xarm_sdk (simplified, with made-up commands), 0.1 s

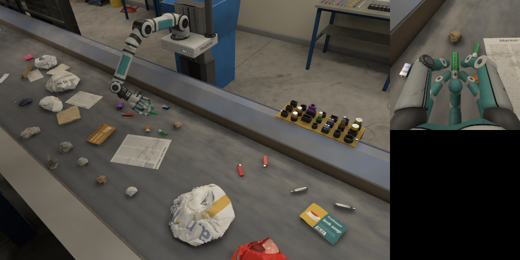R 643 220 98, -31 70 -64, 75 -24 -62, 29, tips 0 -31 147, 29 -9 147, 10 12 149, 13 -17 93, -13 -6 148. Base. Camera 1493 1434 1189, -54 -52 -66, -64 76 -8
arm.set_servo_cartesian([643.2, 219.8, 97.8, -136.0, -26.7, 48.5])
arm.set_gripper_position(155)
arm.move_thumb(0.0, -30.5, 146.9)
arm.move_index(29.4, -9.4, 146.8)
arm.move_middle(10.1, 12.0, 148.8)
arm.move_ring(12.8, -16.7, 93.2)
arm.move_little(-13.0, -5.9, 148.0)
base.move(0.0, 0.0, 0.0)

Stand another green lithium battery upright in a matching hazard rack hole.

arm.set_servo_cartesian([636.4, 227.1, 101.3, -137.2, -26.4, 52.5])
arm.set_gripper_position(75)
arm.move_thumb(0.0, -30.7, 147.2)
arm.move_index(30.2, -9.7, 146.8)
arm.move_middle(2.8, 4.6, 143.9)
arm.move_ring(12.6, -16.9, 93.7)
arm.move_little(-4.9, -0.3, 143.1)
